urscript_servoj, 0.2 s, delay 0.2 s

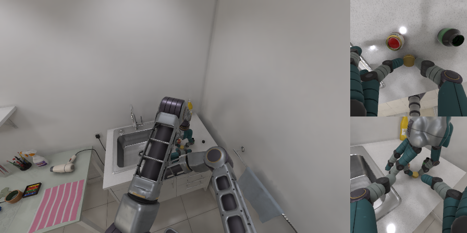R joints -23 96 39 96 30 -100 31, 639 390 122, 94 4 -34, 10 -98 15, 71, tips 0 -51 232, 37 164 207, 0 48 235, -37 164 207. L joints -3 59 -25 78 0 42 100, 779 353 32, -1 3 -100, 34 -94 -4, 30, tips 0 31 231, 37 -135 228, 0 -27 234, -37 -135 228. Torso joints 253. Camera 54 44 1055, 67 35 -65, 46 -89 0
servoj([-0.3999, 1.6710, 0.6841, 1.6817, 0.5231, -1.7508, 0.5409]) # right
rq_move(165) # right
set_thumb([0.000, -0.051, 0.232]) # right
set_index([0.037, 0.164, 0.207]) # right
set_middle([0.000, 0.048, 0.235]) # right
set_ring([-0.037, 0.164, 0.207]) # right
servoj([-0.0446, 1.0285, -0.4435, 1.3670, -0.0082, 0.7284, 1.7411]) # left
rq_move(217) # left
set_thumb([0.000, 0.031, 0.231]) # left
set_index([0.037, -0.135, 0.228]) # left
set_middle([0.000, -0.027, 0.234]) # left
set_ring([-0.037, -0.135, 0.228]) # left
set_torso([0.253])

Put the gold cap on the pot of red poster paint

set_thumb([0.000, -0.052, 0.231]) # right
set_middle([0.000, 0.049, 0.235]) # right
servoj([-0.0595, 0.9953, -0.4511, 1.3781, -0.0109, 0.7522, 1.7406]) # left
rq_move(235) # left
set_thumb([0.000, 0.025, 0.229]) # left
set_index([0.037, -0.126, 0.232]) # left
set_middle([0.000, -0.019, 0.231]) # left
set_ring([-0.037, -0.126, 0.231]) # left
